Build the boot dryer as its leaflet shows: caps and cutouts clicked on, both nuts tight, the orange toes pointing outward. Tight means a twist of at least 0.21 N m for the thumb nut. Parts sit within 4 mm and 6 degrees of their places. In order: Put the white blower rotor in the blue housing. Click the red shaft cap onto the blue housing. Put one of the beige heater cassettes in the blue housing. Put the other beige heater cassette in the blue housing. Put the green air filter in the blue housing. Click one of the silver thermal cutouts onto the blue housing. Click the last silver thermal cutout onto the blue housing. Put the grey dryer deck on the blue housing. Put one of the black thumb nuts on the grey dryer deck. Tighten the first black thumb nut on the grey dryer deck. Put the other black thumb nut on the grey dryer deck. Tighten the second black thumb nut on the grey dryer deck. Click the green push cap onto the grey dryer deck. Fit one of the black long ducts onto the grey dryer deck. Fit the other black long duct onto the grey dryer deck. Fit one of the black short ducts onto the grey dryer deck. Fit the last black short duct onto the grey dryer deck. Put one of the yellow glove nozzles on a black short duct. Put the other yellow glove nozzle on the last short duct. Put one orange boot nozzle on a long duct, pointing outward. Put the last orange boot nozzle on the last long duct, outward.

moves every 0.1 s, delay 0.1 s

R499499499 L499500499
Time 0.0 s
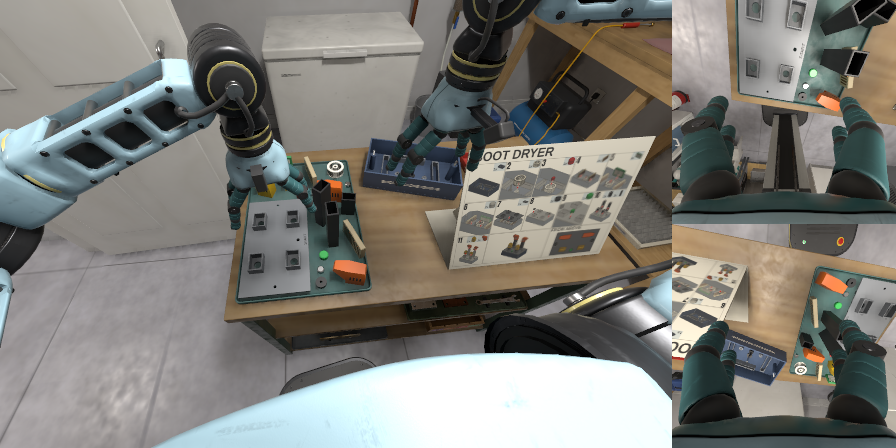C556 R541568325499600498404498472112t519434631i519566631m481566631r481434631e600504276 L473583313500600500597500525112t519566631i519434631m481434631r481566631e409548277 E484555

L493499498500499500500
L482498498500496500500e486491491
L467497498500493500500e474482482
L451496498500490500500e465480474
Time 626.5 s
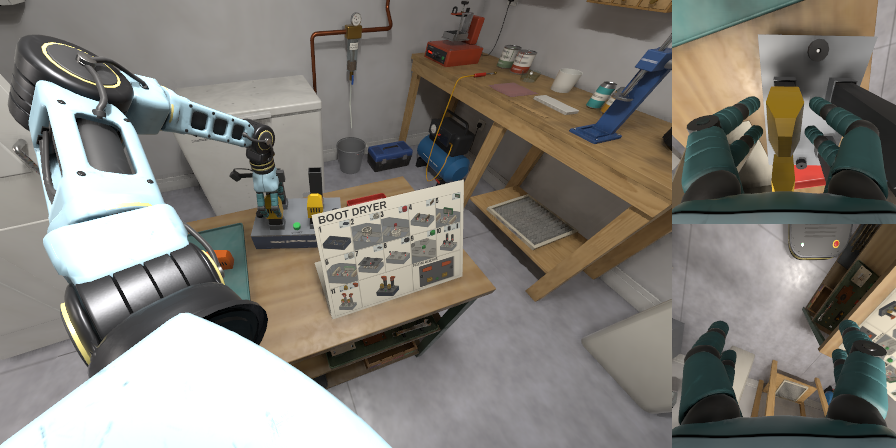C549 R604571244497600500425498567112t519434631i519566631m481566631r481434631e594506168 L455625378501600500498500600051t519534631i519467630m481467631r481533631e423528322 E542548

hold
hold
Li500500501
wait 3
L500494499
L499488499
L498480498
L494475498500501500500
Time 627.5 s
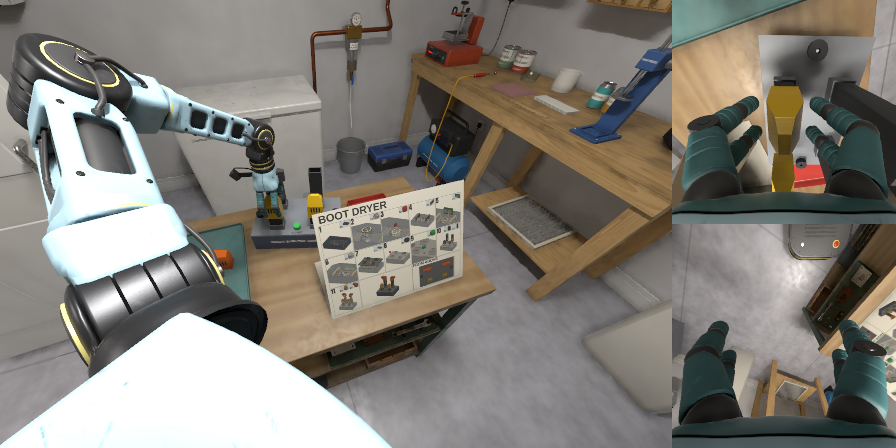C549 R604571244497600500425498567112t519434631i519566631m481566631r481434631e594506168 L455624378501600500498500600052t519534631i519466631m481466631r481534631e423528322 E542548

L482471497500505500500
L468471495500511501500
L455474493500516501500
L448479492500519501500
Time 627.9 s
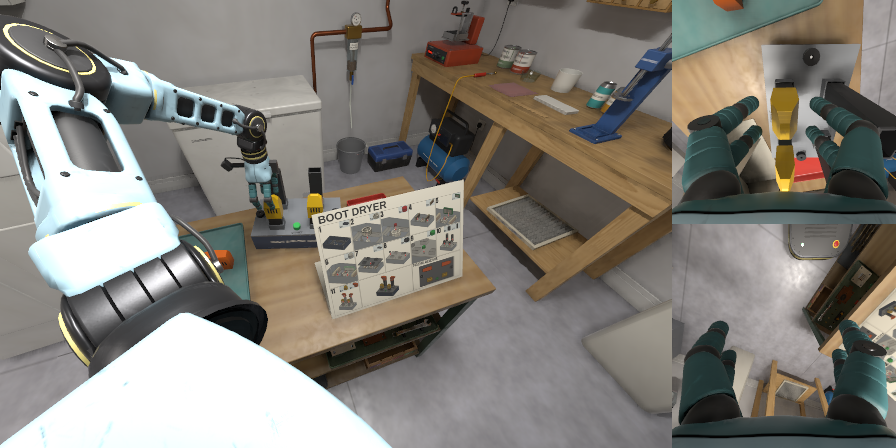C549 R604571244497600500425498567112t519434631i519566631m481566631r481434631e594506168 L450616378501600500502500600052t519534631i519466631m481466631r481534631e421523318 E542548

L451486491500521501500
L459492491500522501500
L472499491499524501500
L482504491499525501500
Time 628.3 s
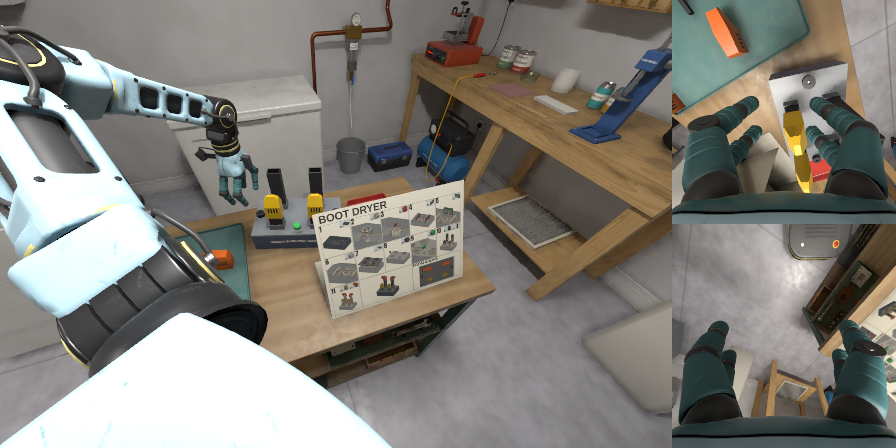C549 R604571244497600500425498567112t519434631i519566631m481566631r481434631e595507169 L436611376501600501524499597052t519534631i519466631m481466631r481534631e416520311 E542548

L490507491500526500500
L493509491500526500500
L494509491500526500500
L494510491500525500500
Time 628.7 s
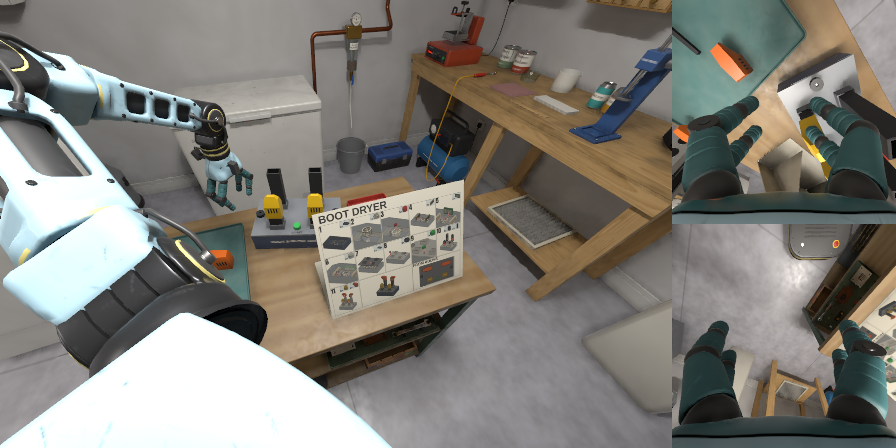C549 R604571244497600500425498567112t519434631i519566631m481566631r481434631e594506169 L431613373501600500549500587052t519534631i519466631m481466631r481534631e413521309 E542548

L494510491500526500500
L494510491500526500500
L494509491500526500500
L494509491500526500500t500499500i500501499m500501500r500499500
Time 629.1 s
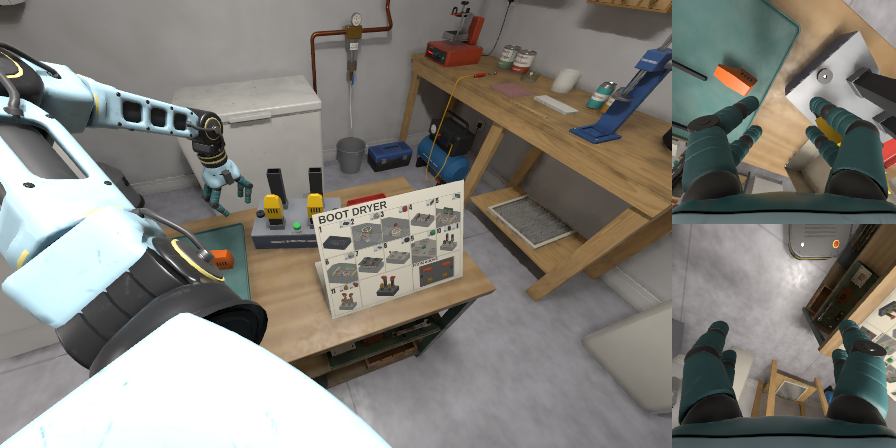C549 R604571244497600500425498567112t519434631i519566631m481566631r481434631e594506169 L429616371501600500572500570052t519534631i519466631m481466631r481534631e411522308 E542548

L494509491500526500500t500496500i500507499m500506500r500494500
L494510491500526500500t500500501i500501500m500500501r500500501
L494509491501526500500t500496500i500507500m500507500r500493500
L493509491501526500500t500501500i500498500m500498500r500501500
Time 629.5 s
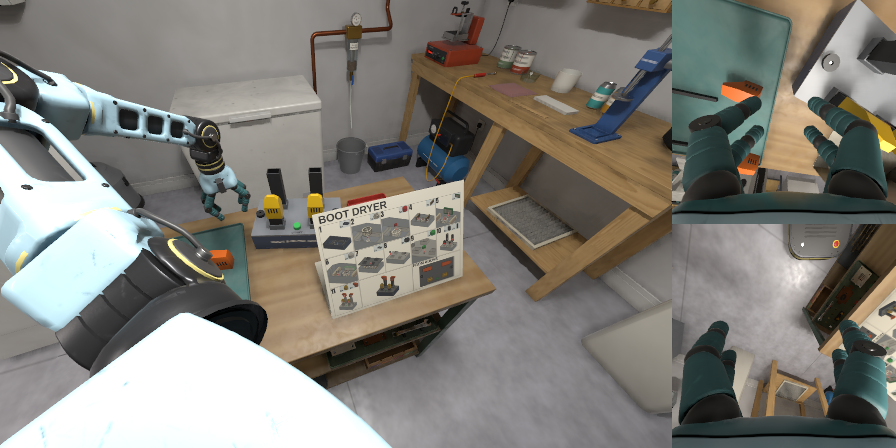C549 R604571244497600500425498567112t519434631i519566631m481566631r481434631e594506169 L427619368501600500588500547046t519532631i519470631m481469631r481531631e410523307 E542548

L493509490500526500500i500498500r500501500
L494509490500525500500t500501500m500497500
L495510490500525500500
L495509491500525500500
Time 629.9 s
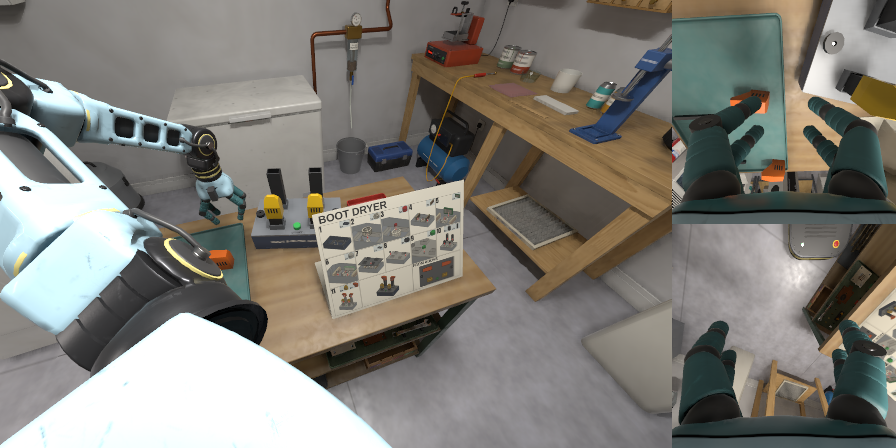C549 R604571244497600500425498567112t519434631i519566631m481566631r481434631e594506169 L425622366501600500598499520048t519533631i519469631m481468631r481531631e409524305 E542548

L494509491500525500500
L494509491500526500500
L494509491500526500500
L494509491500526500500
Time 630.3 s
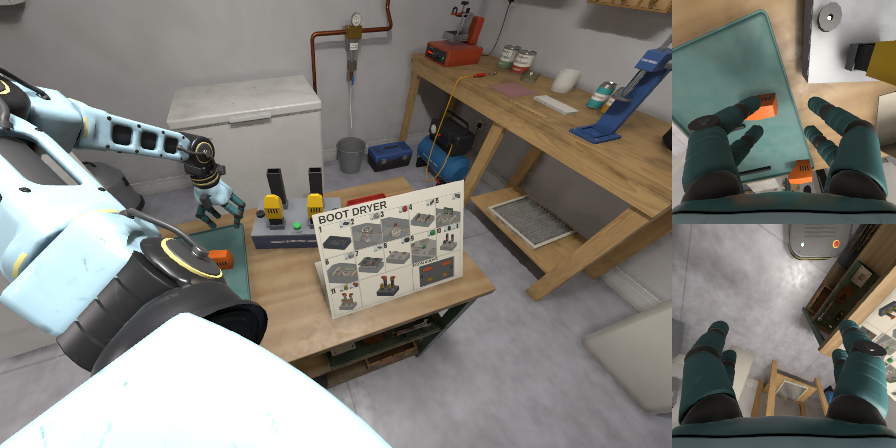C549 R604571244497600500425498567112t519434631i519566631m481566631r481434631e594506169 L423625363501600500600499497048t519532631i519468631m481468631r481532631e407525304 E542548

L494509491500526500500
L493509491500526500500
L493509491500526500500
L493509491501526500500
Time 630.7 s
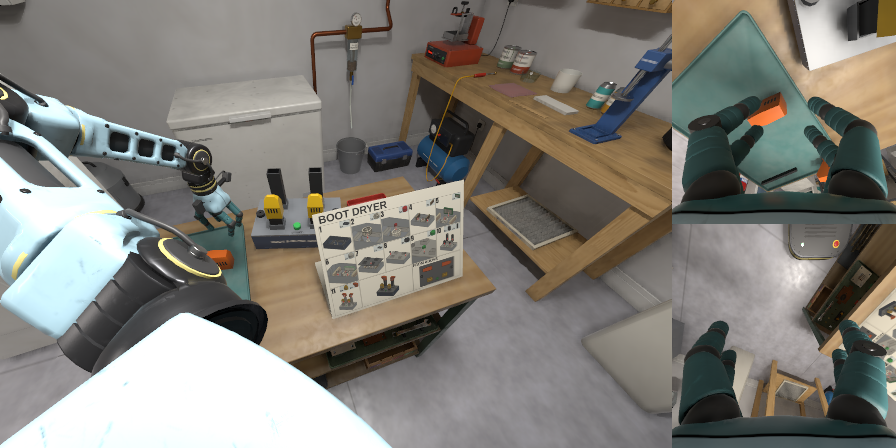C549 R604571244497600500425498567112t519434631i519566631m481566631r481434631e594506169 L421629361500600499594499465048t519532631i519468631m481468631r481532631e406526304 E542548

L494509491501526500500
L494509492501526500500
L494509491500526500500
L494510491500526500500
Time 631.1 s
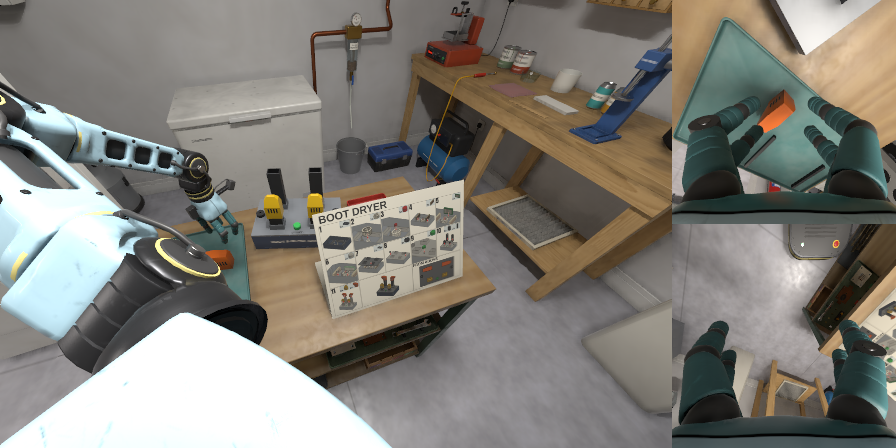C549 R604571244497600500425498567112t519434631i519566631m481566631r481434631e594506169 L419632358500600500580500440048t519532631i519468631m481468631r481532631e405527303 E542548

L494510490500525500500
L494510490500525500500
L494510490500526500500
L494509490500526500500
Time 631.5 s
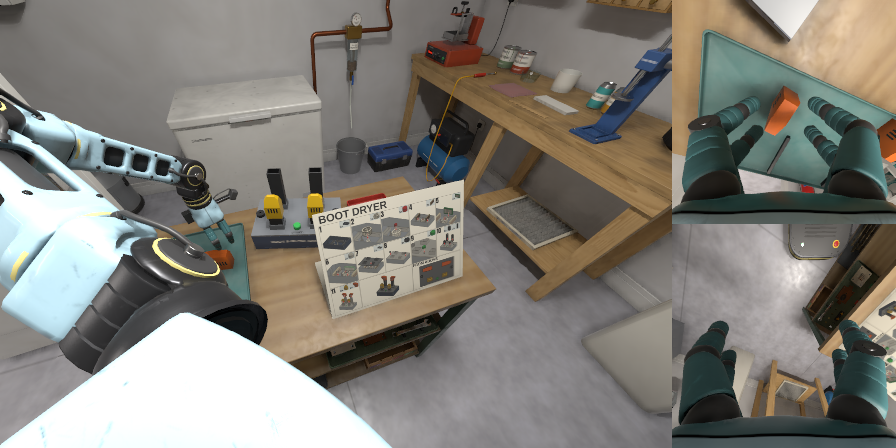C549 R604571244497600500425498567112t519434631i519566631m481566631r481434631e594506169 L417635356500600500561500421048t519532631i519468631m481468631r481532631e405528302 E542548

L494509490500526500500
L493509490500526500500
L493509491500526500500
L493509491500524501500
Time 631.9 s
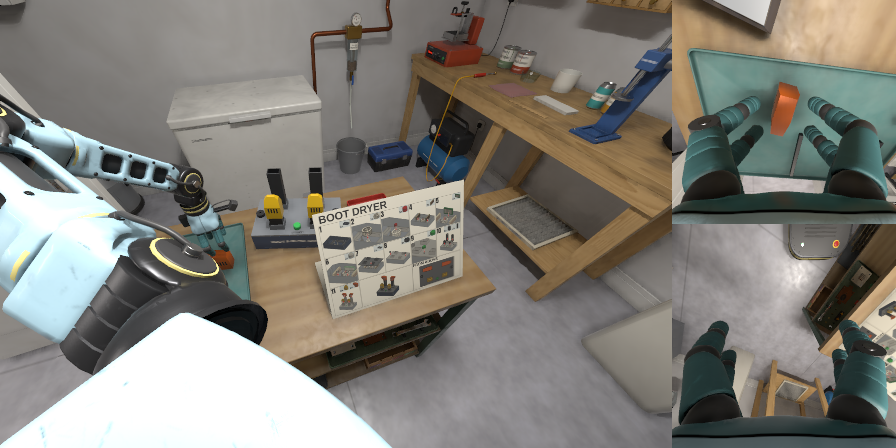C549 R604571244497600500425498567112t519434631i519566631m481566631r481434631e595506169 L415638354500600500536500407048t519532631i519468631m481468631r481532631e404529302 E542548

L495511493500518501500
L497512495500512500500
L498510497
hold
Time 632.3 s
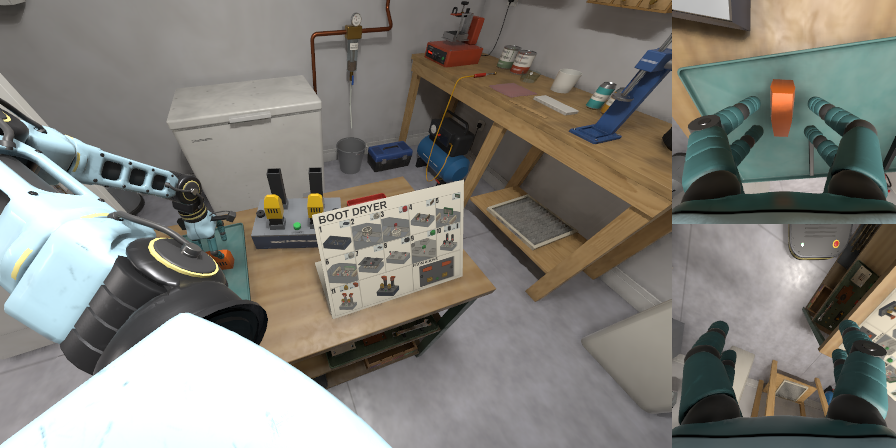C549 R604571244497600500425498567112t519434631i519566631m481566631r481434631e595506169 L413642352500600500514500401048t519532631i519468631m481468631r481532631e403530302 E542548

hold
hold
hold
L500503500
L499508501501500501500
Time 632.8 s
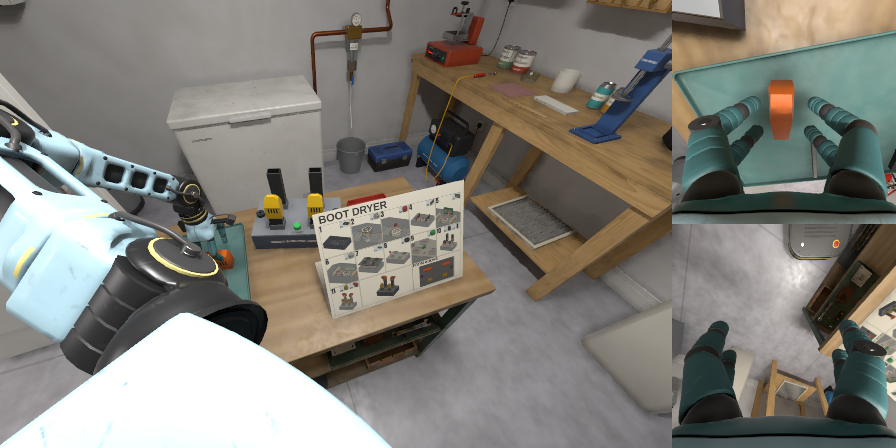C549 R604571244497600500425498567112t519434631i519566631m481566631r481434631e595506169 L413643351500600499512499401048t519532631i519468631m481468631r481532631e403531302 E542548

L499516502
L499521502
L499525500
L499526499
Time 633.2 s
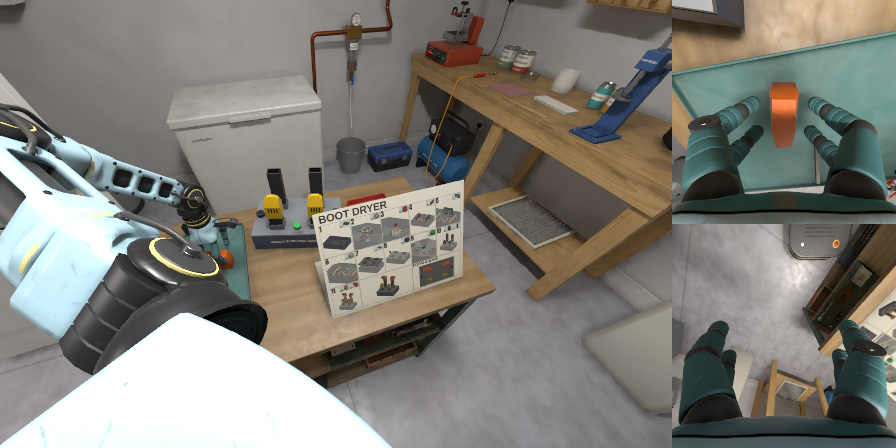C549 R604571244497600500425498567112t519434631i519566631m481566631r481434631e594506169 L412648352499600500512500401048t519532631i519468631m481468631r481532631e404534305 E542548

L500522498
L500517499
L500510498
hold
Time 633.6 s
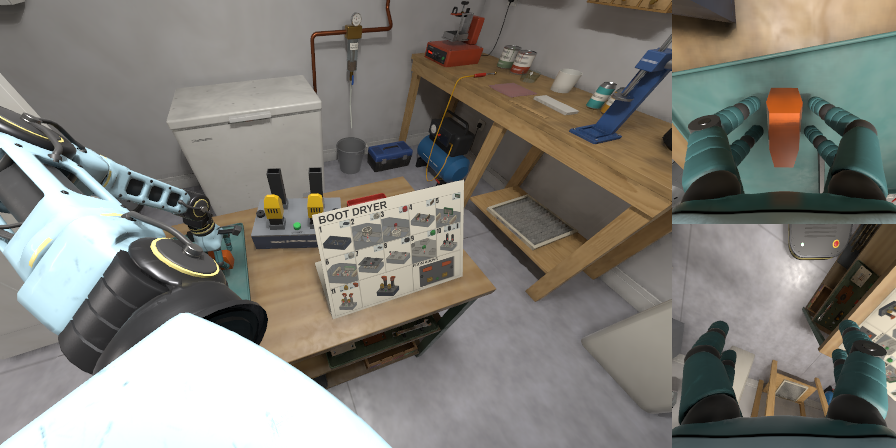C549 R604571244497600500425498567112t519434631i519566631m481566631r481434631e595506169 L412655352499600500512500401048t519532631i519468631m481468631r481532631e405538308 E542548

hold
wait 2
L499499499t500498500i500503500m500503500r500497500
Lt500495500i500508499m500508499r500491499
Lt500490500i500510500m500510500r500490500
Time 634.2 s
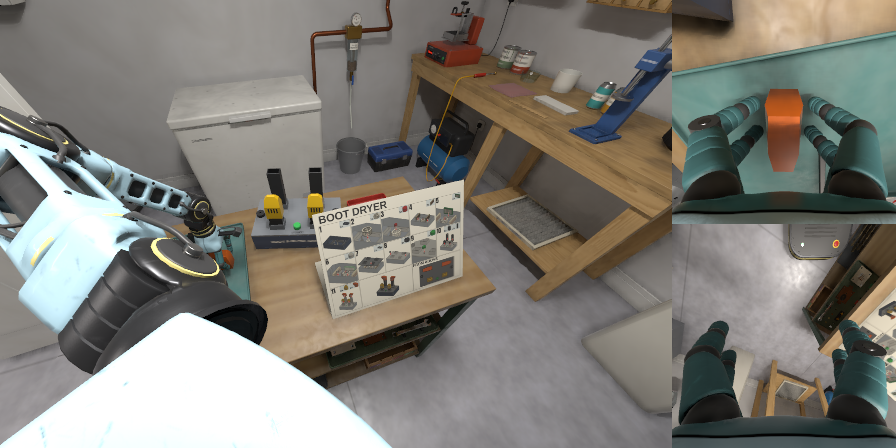C549 R604571244497600500425498567112t519434631i519566631m481566631r481434631e595506169 L412656352499600500512500401048t519532631i519468631m481468631r481532631e405539309 E542548

Lt500497499i500505499m500505499r500495499
Lt500497500i500503500m500503500r500497500
Lt500499500i500502500m500502500r500497500
Lt500494499i500508498m500509498r500490498
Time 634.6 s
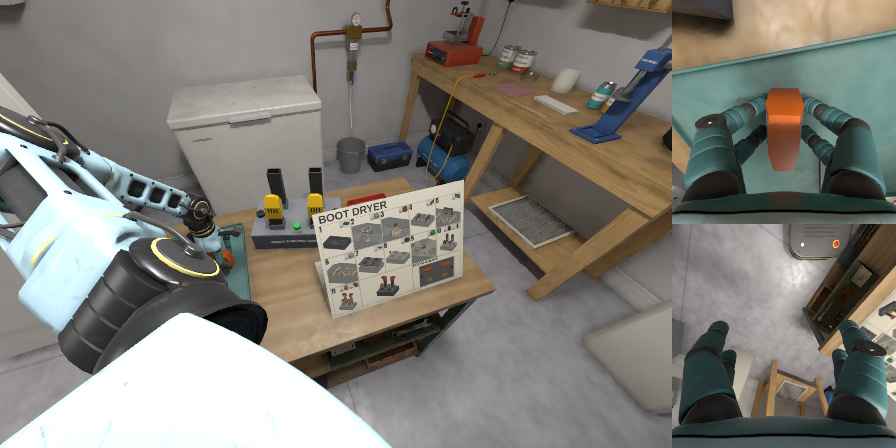C549 R604571244497600500425498567112t519434631i519566631m481566631r481434631e595506169 L412656352499600500512500401034t519526630i519475630m481475631r481525631e405539309 E542548

Lt500490497i500514496m500515496r500484495
Lt500490497i500516495m500516495r500483494
Lm500516495r500484495
hold
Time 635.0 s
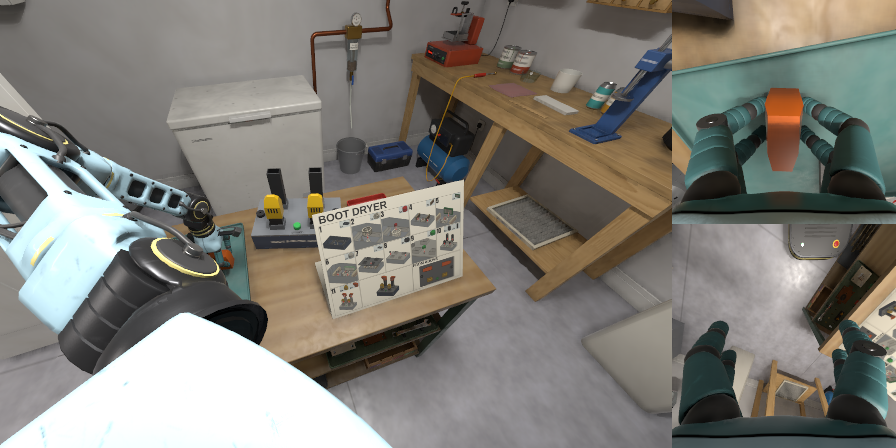C549 R604571244497600500425498567112t519434631i519566631m481566631r481434631e594506169 L412656352499600500512500401030t519523630i519477630m481476631r481522631e405539309 E542548

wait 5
L500496499
L500493498
L500484498
L499474498
L499459499
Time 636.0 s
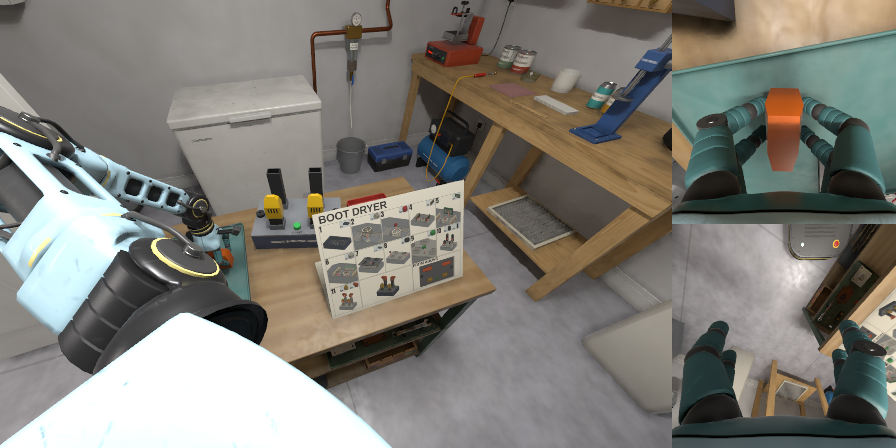C549 R604571244498600500425498567112t519434631i519566631m481566631r481434631e595506169 L412654352499600500512500401030t519523630i519477630m481476631r481522631e405538308 E542548

L500448502
L503443512
L507445523499501500500e497487486
L510449533499502500500
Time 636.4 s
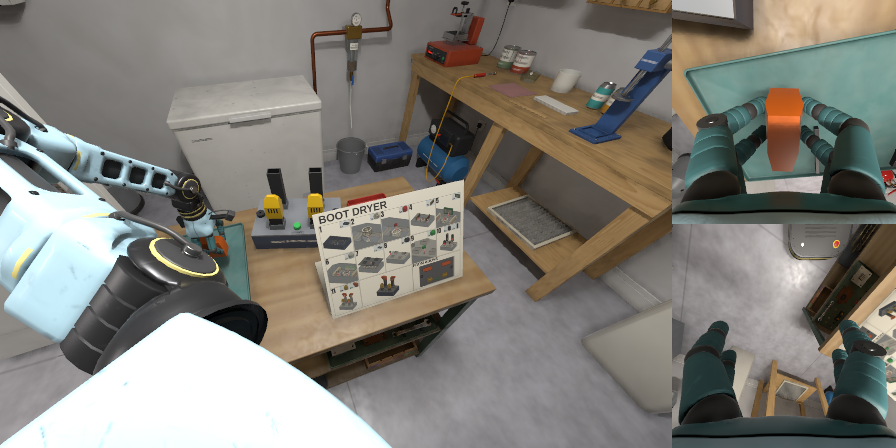C549 R604571244498600500425498567112t519434631i519566631m481566631r481434631e595506169 L412641353499600501512501401030t519523630i519477630m481477631r481522631e404530302 E542548

L512453539
L512454541500502499500
L513454541500502499500
L515454542500502499500
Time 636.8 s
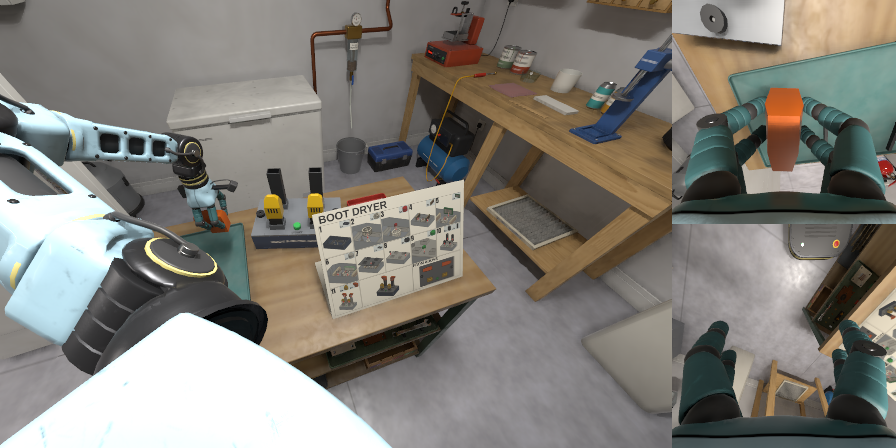C549 R604571244498600500425498567112t519434631i519566631m481566631r481434631e595506169 L416624366499600500510500401030t519523630i519477630m481477631r481522631e404529301 E542548

L518455543500503500500
L524459544
L531463544500503501500
L535466544501503501500
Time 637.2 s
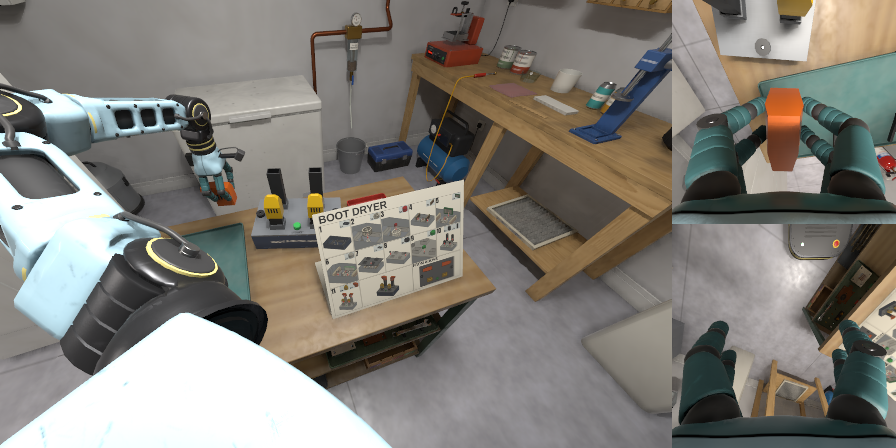C549 R604571244498600500425498567112t519434631i519566631m481566631r481434631e595506169 L422610380499600499507499400030t519523630i519477630m481477631r481522631e406534307 E542548

L537468544
L537470543502502500500
L538475539501501500500e547564543
L544486529
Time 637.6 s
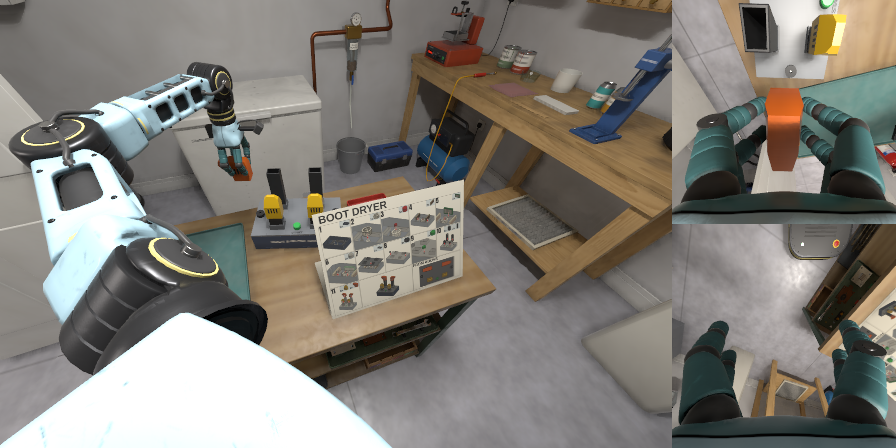C549 R604571244498600500425498567112t519434631i519566631m481566631r481434631e594506168 L433600394499600500503500400030t519523630i519477630m481477631r481522631e412547318 E542548

L551497518
L549503509
L540504503
L525502500
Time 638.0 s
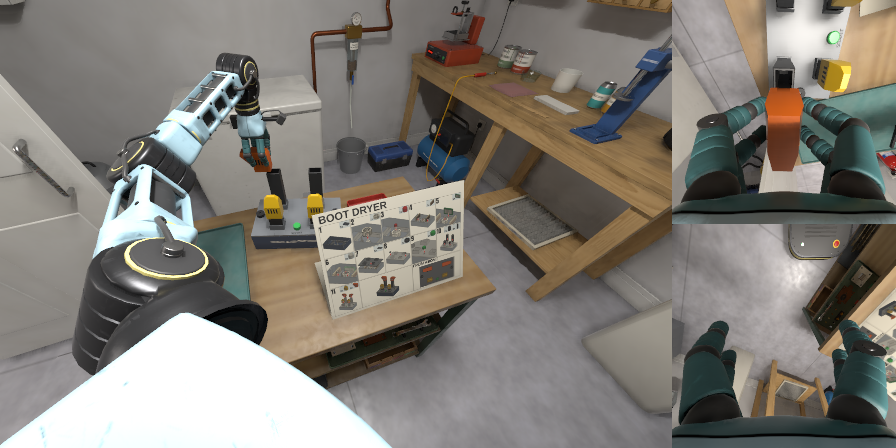C549 R604571244498600500425498567112t519434631i519566631m481566631r481434631e594506168 L447599400499600500503500400029t519523630i519477630m481477631r481522631e426561328 E542548

hold
hold
hold
hold
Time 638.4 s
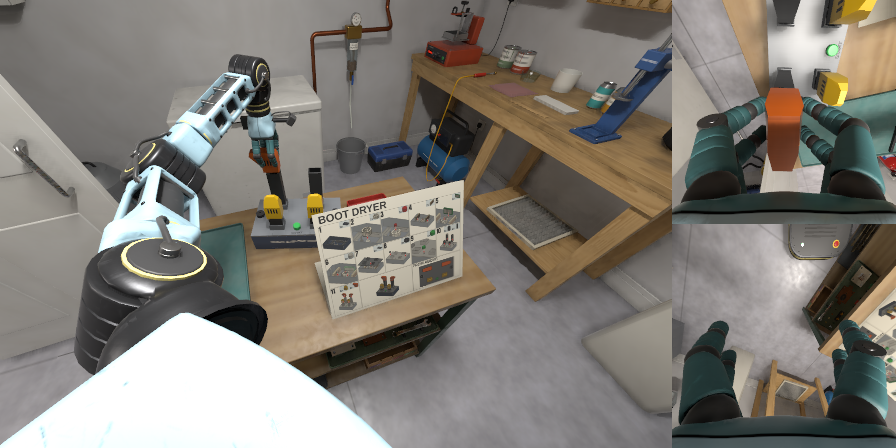C549 R604571244498600500425498567112t519434631i519566631m481566631r481434631e594506168 L451599401499600500503500400029t519523630i519477630m481477631r481522631e429562330 E542548

L501500499
L503501499
L503502499
hold
L501502498
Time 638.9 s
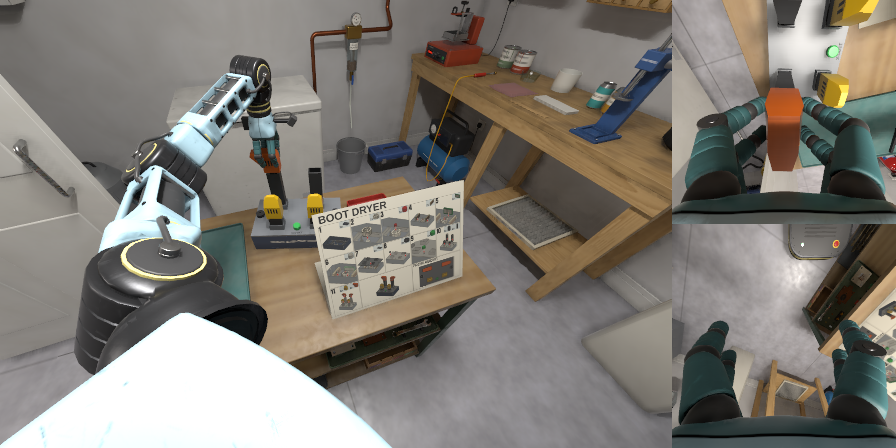C549 R604571244497600500425498567112t519434631i519566631m481566631r481434631e594506168 L452600401499600500503500400029t519523630i519477630m481477631r481522631e429563330 E542548

hold
L500502498
L500503498
L500503498
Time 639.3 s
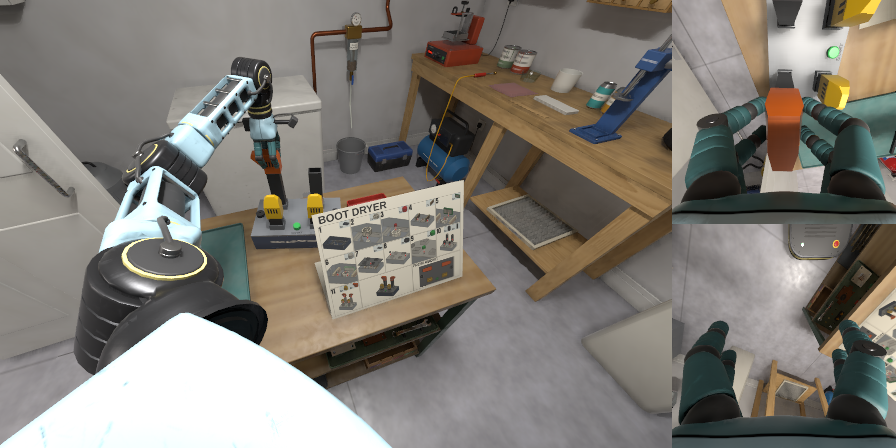C549 R604571244497600500425498567112t519434631i519566631m481566631r481434631e594506168 L452601401499600500503500400029t519523630i519477630m481477631r481522631e429563330 E542548

L500504497
L500505498
L500506498
L500507498
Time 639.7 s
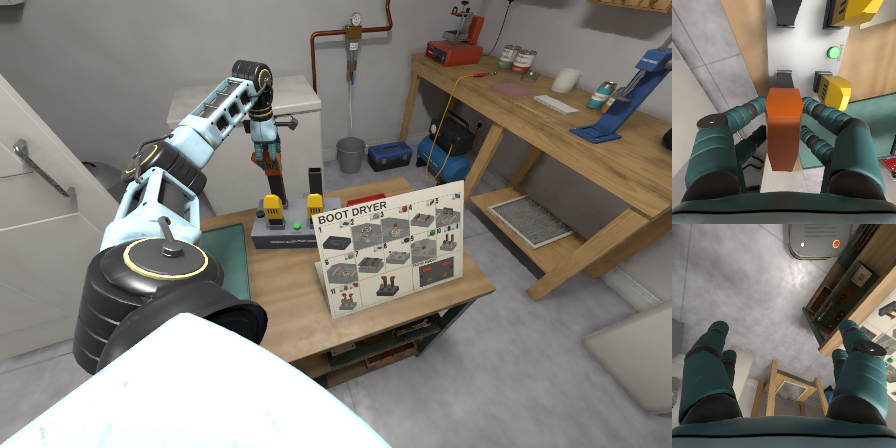C549 R604571244497600500425498567112t519434631i519566631m481566631r481434631e594506168 L452602401499600500503500400029t519523630i519477630m481477631r481522631e429563330 E542548

L501508498
L501508498
L501507498
hold
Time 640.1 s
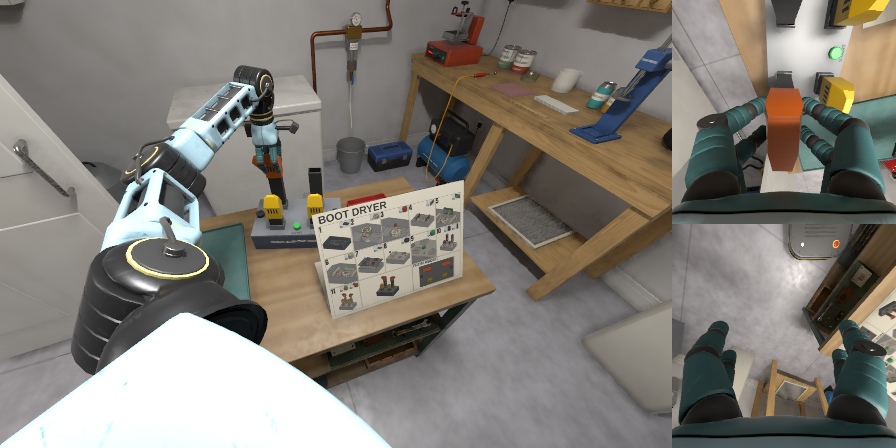C549 R604571244497600500425498567112t519434631i519566631m481566631r481434631e594506168 L452605401499600500503500400029t519523630i519477630m481477631r481522631e428564329 E542548

hold
L500501499500501500500
hold
L500501499
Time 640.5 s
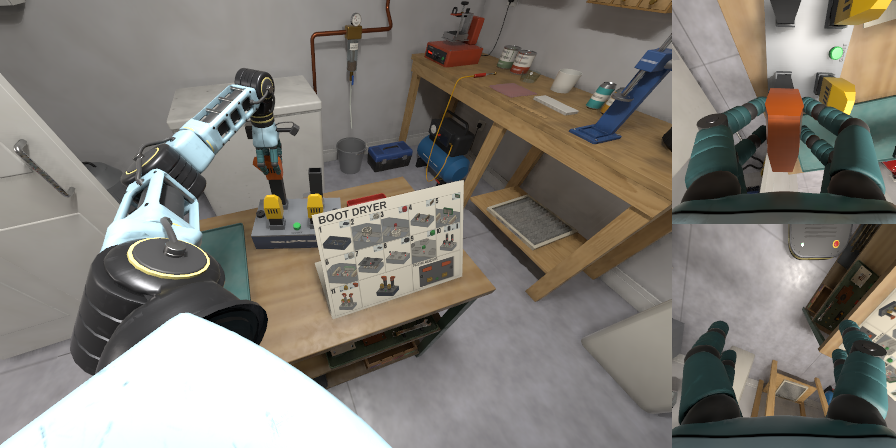C549 R604571244497600500425498567112t519434631i519566631m481566631r481434631e594507169 L453606401498600501503501400029t519523630i519477630m481477630r481522631e428564329 E542548

hold
hold
L499500499
L498499499
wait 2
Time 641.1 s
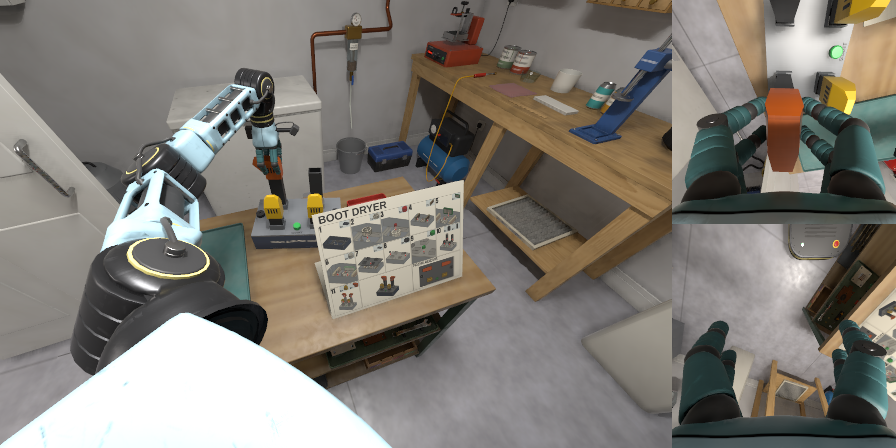C549 R604571244497600500425498567112t519434631i519566631m481566631r481434631e594506169 L452606401498600500503500400029t519523630i519477630m481477630r481522631e428564329 E542548

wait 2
Lt500496499i500507498m500508498r500492498
Lt500500499i500501500m500501500r500499500
Lt500502500i500498500m500498500r500502500
Lt500504500i500496500m500496500r500504500
Lt500509501i500490500m500491500r500510500
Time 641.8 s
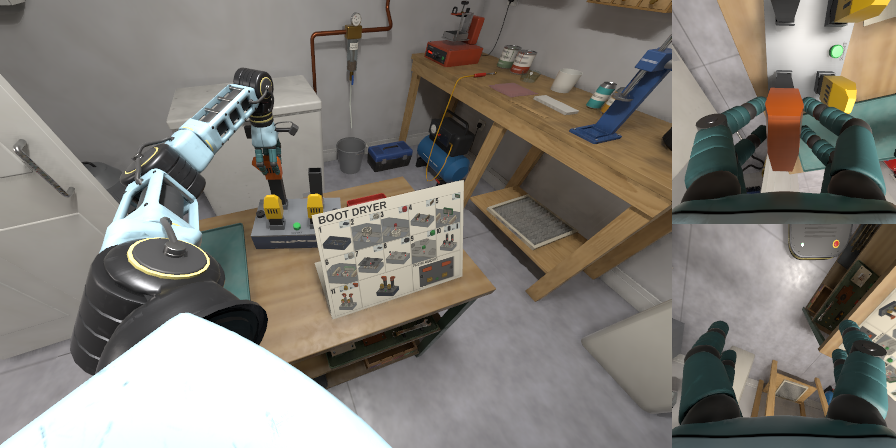C549 R604571244497600500425498567112t519434631i519566631m481566631r481434631e594506168 L452606401498600500503500400033t519525630i519476630m481475631r481524631e428564329 E542548

Lt500509501i500490500m500490500r500510500
Lt500506501i500493501m500493500r500507500
hold
hold
